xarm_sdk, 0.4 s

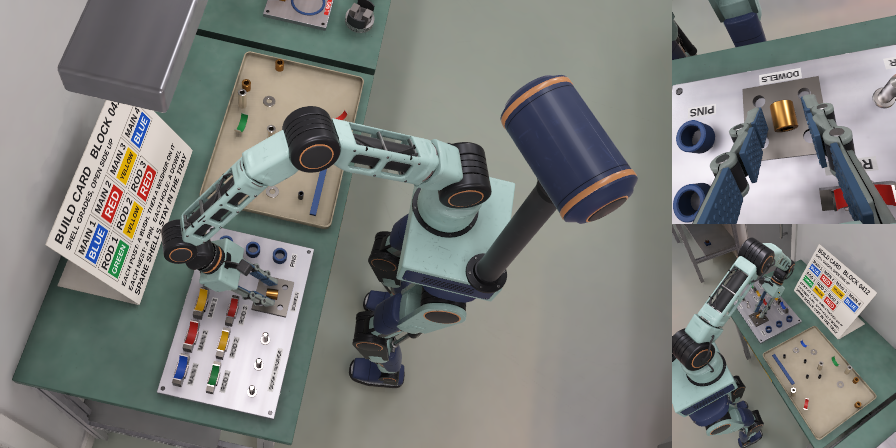R 376 241 64, -63 -7 -78, -11 99 0, 37. Base. Camera 256 789 1641, 0 -43 -90, -97 -21 10
arm.set_servo_cartesian([375.6, 241.4, 64.0, -179.9, -39.1, -173.6])
arm.set_gripper_position(228)
base.move(0.0, 0.0, 0.0)

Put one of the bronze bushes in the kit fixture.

arm.set_servo_cartesian([375.9, 240.6, 54.4, -179.9, -39.0, -173.1])
base.move(0.0, -0.1, 0.0)
